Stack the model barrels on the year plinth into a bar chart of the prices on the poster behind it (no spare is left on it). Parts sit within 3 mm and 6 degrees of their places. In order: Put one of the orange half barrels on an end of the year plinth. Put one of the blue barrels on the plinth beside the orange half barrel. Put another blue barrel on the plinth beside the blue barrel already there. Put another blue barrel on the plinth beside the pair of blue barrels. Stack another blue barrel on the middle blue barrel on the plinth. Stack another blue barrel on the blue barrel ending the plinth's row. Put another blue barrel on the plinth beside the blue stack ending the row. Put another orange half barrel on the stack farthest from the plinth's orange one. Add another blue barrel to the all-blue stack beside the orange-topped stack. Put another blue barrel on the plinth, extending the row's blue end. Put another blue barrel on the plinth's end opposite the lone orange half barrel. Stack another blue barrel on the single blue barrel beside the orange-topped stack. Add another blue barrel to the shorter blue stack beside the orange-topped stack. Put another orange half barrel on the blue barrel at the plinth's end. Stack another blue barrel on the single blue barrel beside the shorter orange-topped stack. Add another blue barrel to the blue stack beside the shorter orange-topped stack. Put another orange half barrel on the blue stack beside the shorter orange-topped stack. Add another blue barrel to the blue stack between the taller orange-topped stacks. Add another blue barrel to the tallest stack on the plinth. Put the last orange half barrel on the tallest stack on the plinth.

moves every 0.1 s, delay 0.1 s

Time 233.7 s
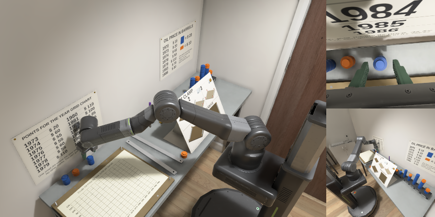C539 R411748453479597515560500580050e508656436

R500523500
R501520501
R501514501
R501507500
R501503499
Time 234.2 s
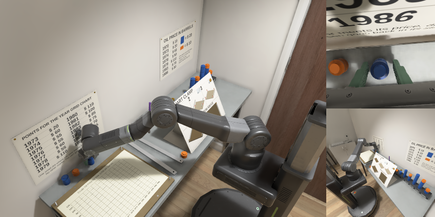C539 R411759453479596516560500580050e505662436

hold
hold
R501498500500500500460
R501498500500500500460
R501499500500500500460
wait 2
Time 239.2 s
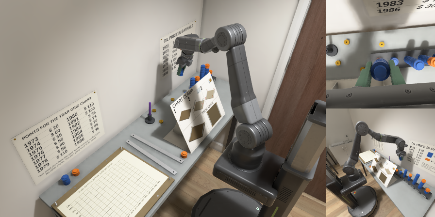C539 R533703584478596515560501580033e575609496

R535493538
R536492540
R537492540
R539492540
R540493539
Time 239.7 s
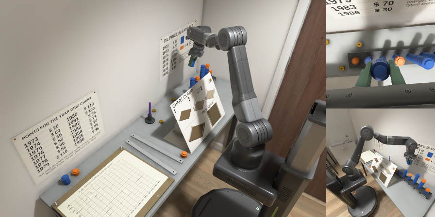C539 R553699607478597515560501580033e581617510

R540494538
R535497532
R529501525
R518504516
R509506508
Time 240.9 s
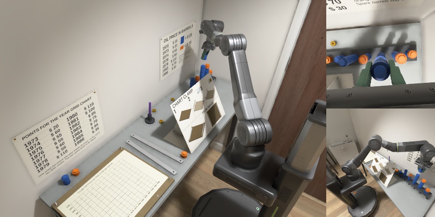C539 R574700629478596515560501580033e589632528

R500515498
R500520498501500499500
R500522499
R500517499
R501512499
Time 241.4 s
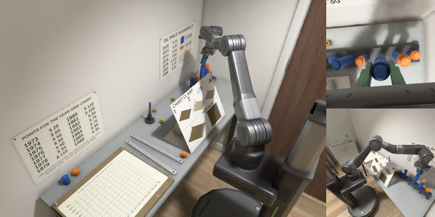C539 R574710629479597516560499580033e589633528

R501507498
R500506498
hold
hold
R500500498
R501495498
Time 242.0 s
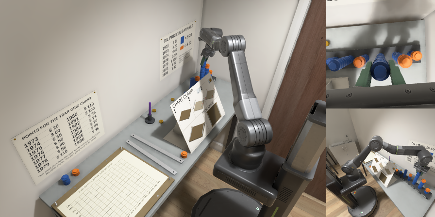C539 R574711629479596516560499580033e589633529

R501494498
R500496497
R500504497
R500509499
R500506500
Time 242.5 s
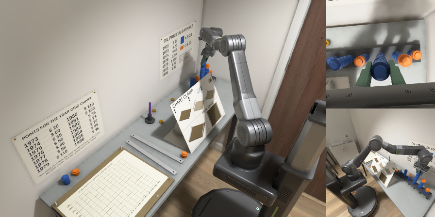C539 R574711629479596516560499580033e589633528

hold
hold
R500501499500500500517
hold
hold
hold
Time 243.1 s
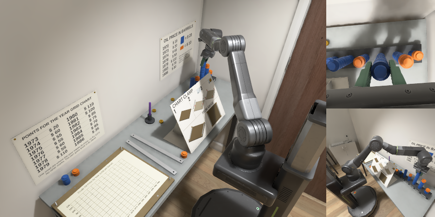C539 R574713629479596516560500580045e589634529

hold
hold
R501492499
R502482501
R501473500
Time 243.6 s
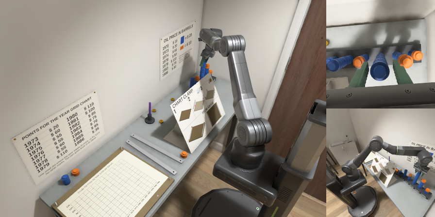C539 R574712629479597516560500580050e589634529

R496468495
R489469488500499501500
R481476480
R474486471500498500500
R467494462500497500500
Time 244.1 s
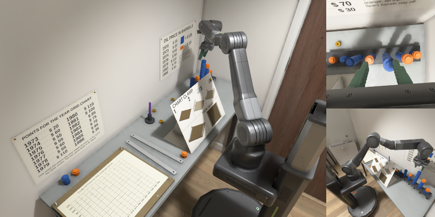C539 R569697623478596516559500581050e588627523

R463499457500497500500
R461501456500497500500
R460503457500496500500
R460505458499496500500
R460507459499497500500
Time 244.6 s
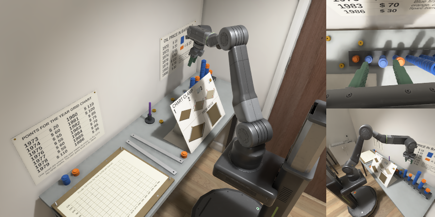C539 R548698601478596515553500585050e581614507

R460507459500497500500
R461507459500497500500
R461509459500497500500
R461510459500496500500
R462508458500496501500
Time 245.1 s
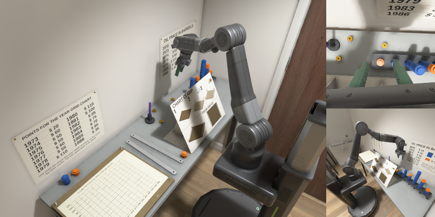C539 R527703578477596513548499587050e574608494

R462507458500497501500
R462507458499497500500
R463507459499497500500
R463508460500497500500
R464510459500497500500
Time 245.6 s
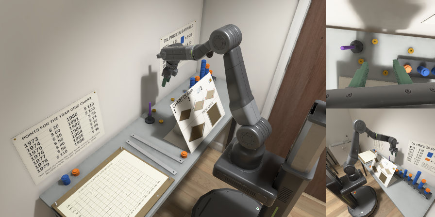C539 R506708556476597511543500590050e567606483

R464511458500496501500
R464510458500496501500
R464508459500497500500
R464509460500497500500
R463511461500497501500
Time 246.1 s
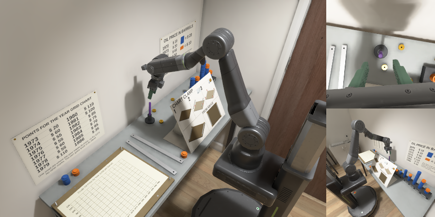C539 R486713533476596510538499593050e558607475

R463512460499497501500
R463510460499497501500
R463509459500497500500
R462509458500496500500
R462510458500496501500
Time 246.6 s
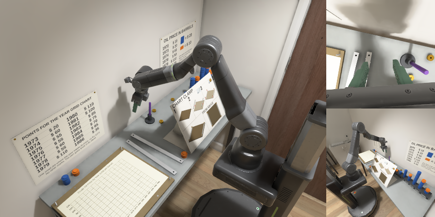C539 R465720510475596509532500595050e547611466

R462511459500497501500
R463511459500497501500
R464510458500497501500
R464509459500497500500
R463509461500496500500
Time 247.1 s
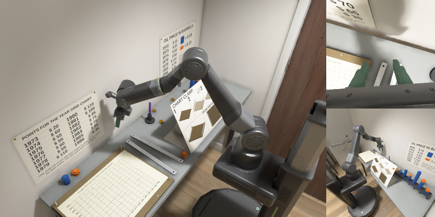C539 R445726487474596508526499596050e535619456

R462510463499496501500
R461510462499497501500
R462511461500497500500
R463511459500497501500
R464511460500497501500
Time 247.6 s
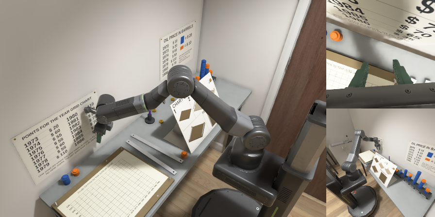C539 R424732465474596506520499598050e521633446

R464511462500496501500
R464512463499496500500
R465511463499497500500
R468513466500497501500
R474517472
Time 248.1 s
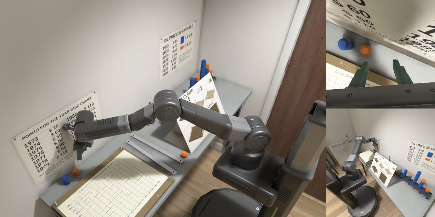C539 R404739444474597504514500599050e509654435

R481517480500498501500
R489513488
R496507494
R500502498
hold
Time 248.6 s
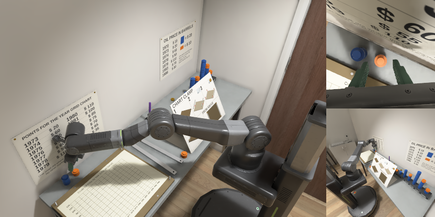C539 R396746435474596504512500599050e503673430

hold
R501507501
R500516501499500500500
R500523501
R500525501
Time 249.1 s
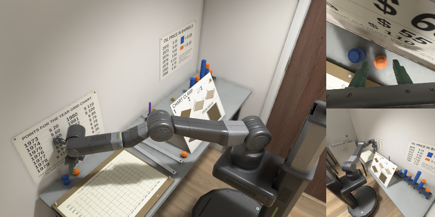C539 R396751436474596503512500599050e502675430

R501521500
R502516500
R501508499
R501503499
hold
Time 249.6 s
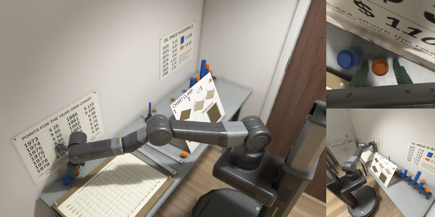C539 R396761436474596503512501599050e501682430

R502499500500500500460
R502499500500500500460
R502499500500500500460
R502498500500500500460
R501498500500500500490
R501499500500500500490
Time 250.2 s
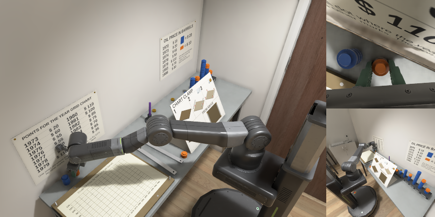C539 R396761435474596503512501599032e501682430

R502499500500500500490
hold
hold
hold
R501499501
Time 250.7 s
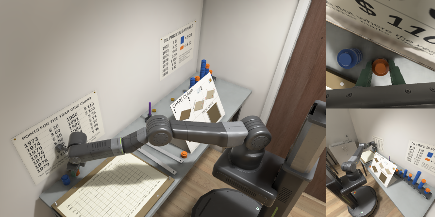C539 R396761435474597503512500599032e501682430

hold
hold
hold
R501488500
R502478501
R506470505
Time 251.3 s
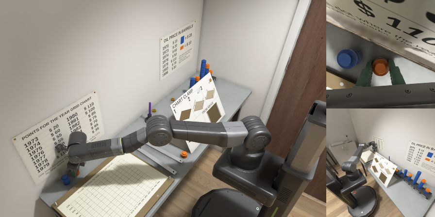C539 R396759436474597503512500599032e501681430

R512468511500501500500
R522469521500502500500
R531473530500503500500
R536476536500503500500
R538479537501503500500
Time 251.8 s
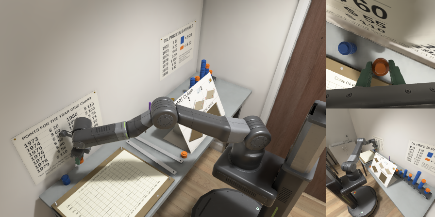C539 R404744445473596503515501599032e507658435

R539482538501503500500
R539484538500503500500
R539485538500503500500
R539486538500503500500
R540487538500503500500
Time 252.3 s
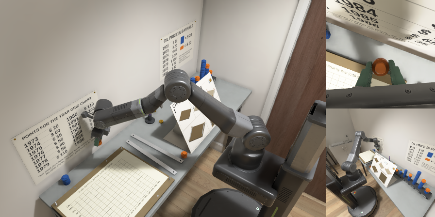C539 R424735466473596505520500598032e520635445

R540487538500504500500
R540487539500504499500
R540487539500503499500
R540486540501503500500
R539484540501503500500
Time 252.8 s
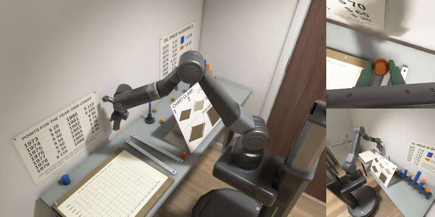C539 R445728487473596507526501597032e533621456

R539484539500503499500
R539485539500503499500
R537485539500503500500
R535485539500503500500
R536486539500503499500
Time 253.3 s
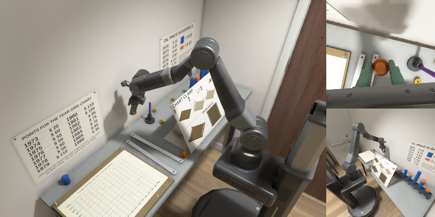C539 R465720509474596508532500595032e546612465

R538487538500503499500
R539487539500504500500
R539487540500504500500
R539486540501503500500
R538487540501503499500
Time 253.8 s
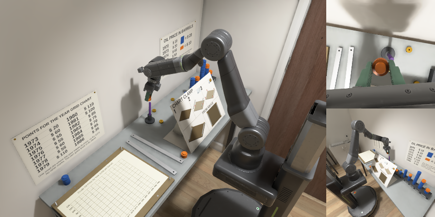C539 R485713532474596509537501593032e558607473

R537487539500503499500
R537488539500503500500
R537487539500503500500
R537486539500503500500
R539487539501503499500
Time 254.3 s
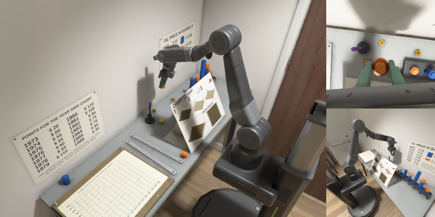C539 R505706554475596511542501591032e567605481

R540488539501503499500
R540488537500504500500
R540488536500504500500
R539487538500503500500
R538487540501503500500
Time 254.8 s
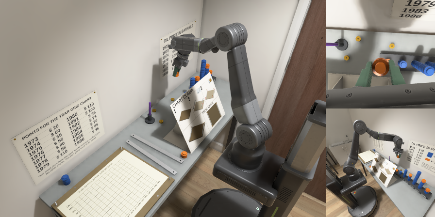C539 R526700576476596512548501588032e574606491

R537489539501503499500
R536489538500503499500
R536489536500503500500
R538489534501503500500
R538489535501503500500
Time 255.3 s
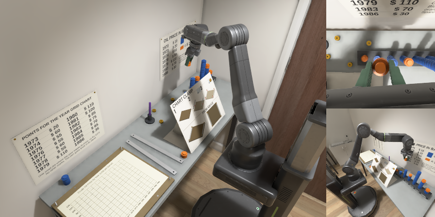C539 R546694598477596513553501585032e580612503

R537490537500504500500
R538492539500504500500
R538492538501503500500
R533495532501502500500
R526499525501502500500
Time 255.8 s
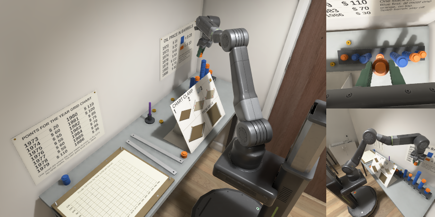C539 R566689619478596515558501582032e587622518

R516503516
R509505508500501500500
R504503503
hold
hold
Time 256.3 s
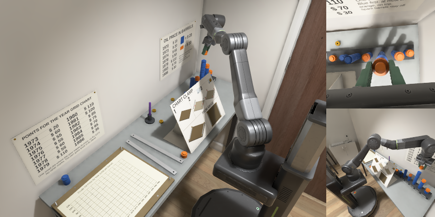C539 R574691628478596515560501580032e590630526

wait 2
R500499498
R499499497
R498499497
R499499497
hold
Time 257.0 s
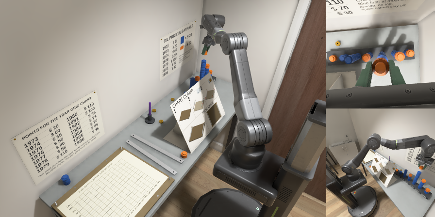C539 R574691628478596516560501580032e589629526

hold
R501507500
R501515501500500499500
R501521501
R500522499
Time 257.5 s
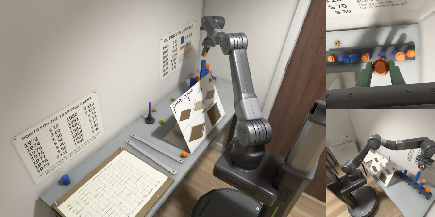C539 R574695628479596515560500580032e589630526

R501517498
R501510498
R501507499
R500505499
R500502499
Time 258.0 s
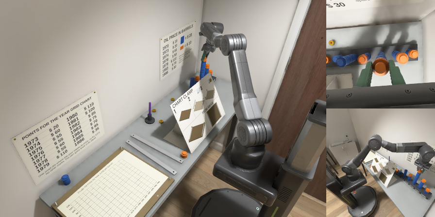C539 R574703628479597515560500580032e589631527

hold
hold
R499501498
R499500497
hold
R499500498
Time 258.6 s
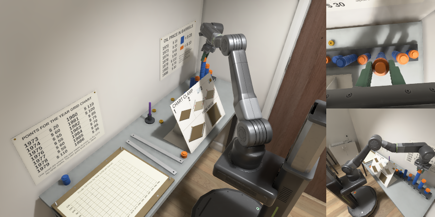C539 R574703628479597516560500580032e589631527

hold
hold
R500500498500500500518
hold
hold
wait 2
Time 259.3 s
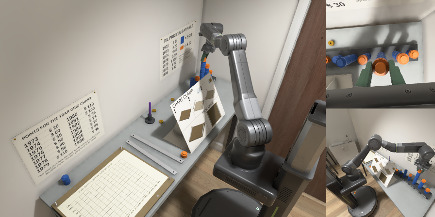C539 R574703628479597516560500580032e589631527

hold
R500497498
R501489499
R501479499
R503470498
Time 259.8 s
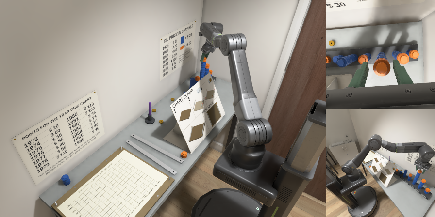C539 R574702628479597515560500580050e589631527

R506466495499500500500
R513470490
R520477485
R524481480
R524484478
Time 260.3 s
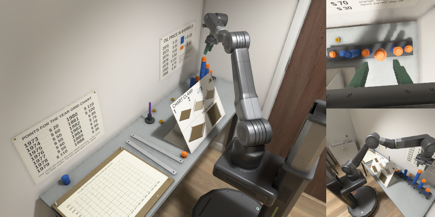C539 R579687625479597515560501580050e592626523

R518489482
R511493488
R505497494500500500500
hold
hold
